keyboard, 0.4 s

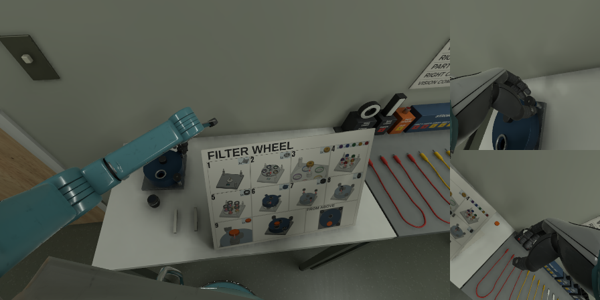R 507 278 260, 0 100 0, -21 0 98, 34, tips 15 22 125, 24 72 125, 6 71 125. L -156 552 440, 1 100 0, 71 -1 -70, 27, tips 15 -26 125, 23 -68 126, 6 -68 125. Base. Head 10 52. Camera 621, 0 79 61, 100 0 0

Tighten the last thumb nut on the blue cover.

L> d1 q23
